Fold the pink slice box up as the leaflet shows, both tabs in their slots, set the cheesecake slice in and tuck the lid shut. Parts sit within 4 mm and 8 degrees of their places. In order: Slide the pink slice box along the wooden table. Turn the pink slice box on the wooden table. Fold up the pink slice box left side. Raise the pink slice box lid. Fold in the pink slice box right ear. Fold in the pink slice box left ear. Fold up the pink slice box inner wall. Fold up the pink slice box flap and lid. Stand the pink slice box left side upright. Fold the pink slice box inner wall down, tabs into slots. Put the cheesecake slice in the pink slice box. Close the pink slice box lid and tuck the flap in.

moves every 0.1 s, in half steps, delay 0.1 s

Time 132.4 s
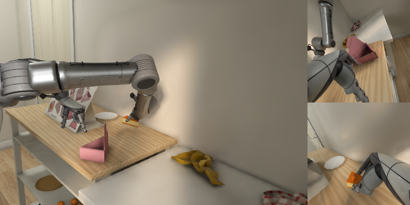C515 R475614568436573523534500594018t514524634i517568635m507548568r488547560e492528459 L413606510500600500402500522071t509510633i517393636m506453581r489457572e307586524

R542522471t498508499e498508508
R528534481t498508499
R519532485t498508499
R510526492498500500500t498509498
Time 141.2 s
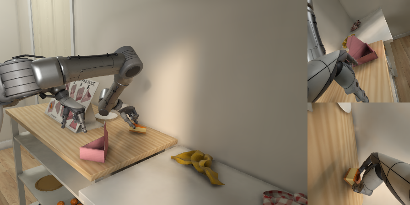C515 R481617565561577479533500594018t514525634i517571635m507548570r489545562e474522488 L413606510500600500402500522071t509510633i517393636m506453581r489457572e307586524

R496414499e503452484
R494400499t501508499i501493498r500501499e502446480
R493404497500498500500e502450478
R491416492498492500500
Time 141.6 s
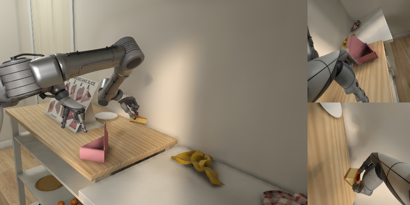C515 R481599565561577480532500595017t514525634i517570635m507548570r489546562e475511483 L413606510500600500402500522071t509510633i517393636m506453581r489457572e307586524

R489428484498486498500
R479440470500474500500
R471444460500460500500
R462452446500446500500
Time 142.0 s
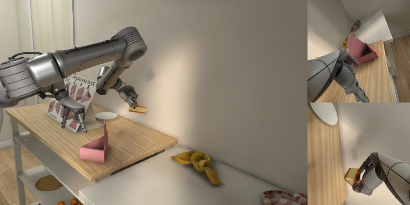C515 R477586561564577491514500599017t514526634i517570635m507548570r489546561e481504471 L413606510500600500402500522071t509510633i517393636m506453581r489457572e307586524

R453458436498436500500
R449466427500426500500
R449472427500426500500
R467486449500450502500
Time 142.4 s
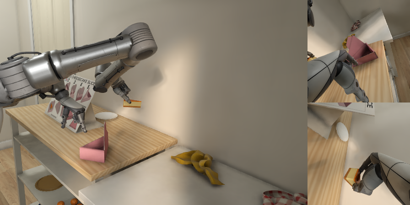C515 R469579550563576518472500596017t515526634i517570635m507548570r489546561e490504446 L413606510500600500402500522071t509510633i517393636m506453581r489457572e307586524

R484494479
hold
hold
hold
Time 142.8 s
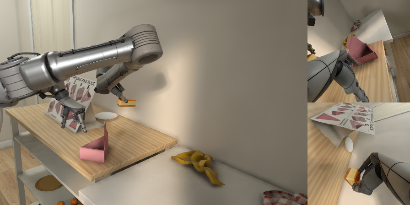C515 R466578547559576527458500591017t515526634i517570635m507548569r489546561e491505442 L413606510500600500402500522071t509510633i517393636m506453581r489457572e307586524

hold
R499496494
R499496496
hold
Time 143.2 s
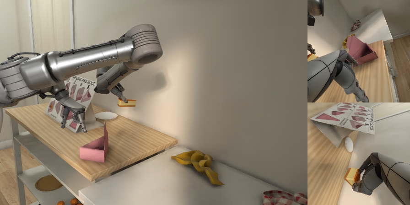C515 R466578546558577527458500591017t515526634i517570635m507548569r489546561e492505441 L413606510500600500402500522071t509510633i517393636m506453581r489457572e307586524

hold
L496498499
R496496499 L496498501
R493496503 L493498503 B499499499
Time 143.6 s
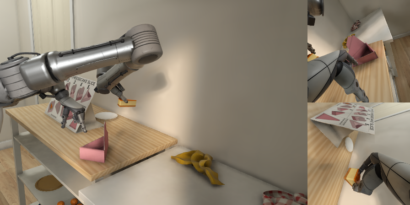C515 R466578546558577527458500591017t515526634i517570635m507548569r489546561e492505441 L413606510500600500402500522071t509510633i517393636m506453581r489457572e307585524

R489498506500498498500 L491498504 B498498498
R486498508 L489498506500498500500 B497497497
R486496510 L488498508 B497496497
R483496513500498500500 L486498510 B496495496
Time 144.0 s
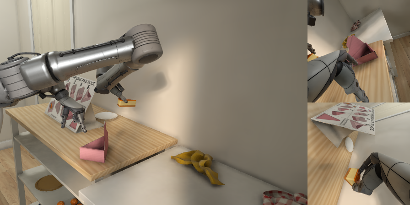C515 R466578546559576527458500591017t515526634i517570635m507548569r489546561e492505442 L413606510500600500402500522071t509510633i517393636m506453581r489457572e307586524

R481498515 L484498511500498500500 B496495495
R479498516500498500500 L481498515 B495495495
R476496520500498500500 L479498517500498500500 B495494494
R474496524 L477498518500498500500 B494493494
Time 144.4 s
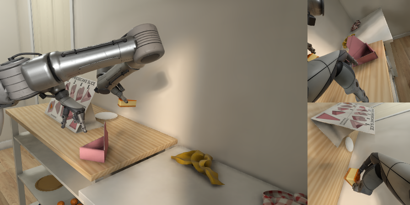C515 R466578546559576527458500591017t515526634i517570635m507548569r489546561e493504443 L413606510500600500402500522071t509510633i517393636m506453581r489457572e307586523

R472496524500496500500 L476498520 B493492493
R469498525 L474498522500496500500 B492491493
R467496527502496500500 L472498522 B492491492
R467496531 L470498526500496500500 B492491491
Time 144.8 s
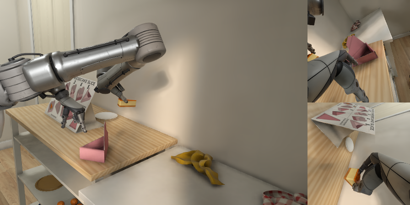C515 R466578546559577527458501591017t515526634i517570635m507548569r489546561e495504443 L413606510500600500402500522071t509510633i517393636m506453581r489457572e307586521

R463496533500496500500 L468498528500496500500 B492490491
R461496535500496500500 L467498530 B491489491
R461498535500496500500 L466498530502496500500 B490489490
R461498535502496500500 L466498530502496500500 B490489489
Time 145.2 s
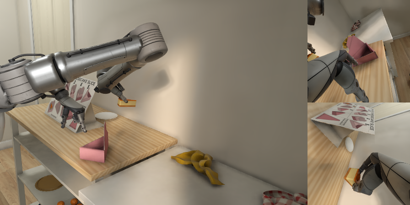C515 R466578546558577527458500591017t515526634i517570635m507548569r489546561e496504444 L413606510500600500403500522071t509510633i517393636m506453581r489457572e306585519

R459496537502496498500 L464498530500496500500 B490489489
R455496541500494498500e472496555 L462498534500496500500 B490488489
R455498544500494500500e470494555 L460498534500496500500 B489487489
R454496542 L460498534500496500500 B489487489
